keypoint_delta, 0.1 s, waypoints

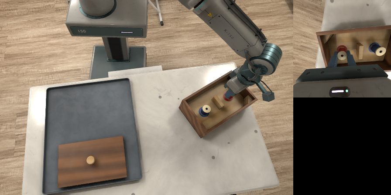R 327 694 309, 0 100 0, -85 0 -53, 27. Camera 772, 1 92 38, 100 -1 0

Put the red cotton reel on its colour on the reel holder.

R500506500477501485524501514
